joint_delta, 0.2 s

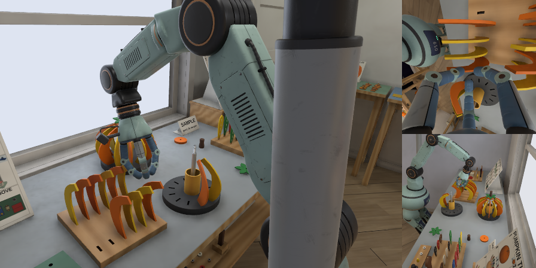R joints 6 23 92 1 82 29, 399 -44 158, -42 5 -91, 73 -57 -37, 21, tips 0 -19 146, 16 9 147, -16 9 147. Torso joints 260. Base. Camera -90 413 564, 53 -75 -40, -80 -60 8

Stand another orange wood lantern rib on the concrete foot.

R500501526500472499500m501500499 B500500500
